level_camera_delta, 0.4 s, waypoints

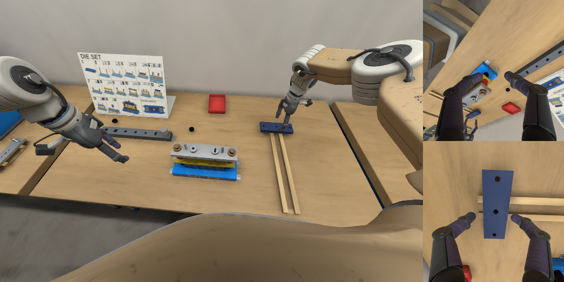R 335 531 464, 0 100 0, -10 0 -100, 66, tips 0 -42 146, 0 41 146. L -267 361 202, 14 99 9, -68 3 73, 40, tips 0 28 146, 0 -28 147. Base. Head -9 56. Camera 597, 0 83 55, 100 0 0

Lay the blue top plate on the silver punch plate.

R500503498500500500501t500500500i500501500 L442498491496493505500t500500500i500500500 B500500500
